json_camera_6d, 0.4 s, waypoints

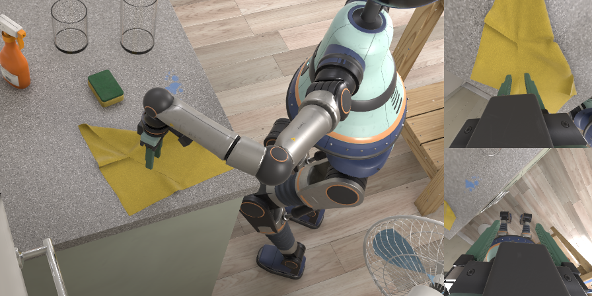R 55 -446 1780, -14 56 82, 38 -73 56, 80. L -171 27 1653, -13 55 82, 41 -72 56, 28. Camera 2359, 14 -56 -82
{"right": {"position": [0.055, -0.446, 1.780], "rotation": [-0.914, -0.389, 0.113, 0.381, -0.734, 0.562], "gripper": 0.080}, "left": {"position": [-0.171, 0.027, 1.653], "rotation": [-0.903, -0.410, 0.130, 0.409, -0.724, 0.555], "gripper": 0.028}}

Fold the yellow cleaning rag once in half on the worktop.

{"right": {"position": [0.055, -0.446, 1.780], "rotation": [-0.914, -0.389, 0.112, 0.381, -0.734, 0.562], "gripper": 0.080}, "left": {"position": [-0.149, 0.043, 1.651], "rotation": [-0.855, -0.484, 0.187, 0.502, -0.677, 0.538], "gripper": 0.028}}
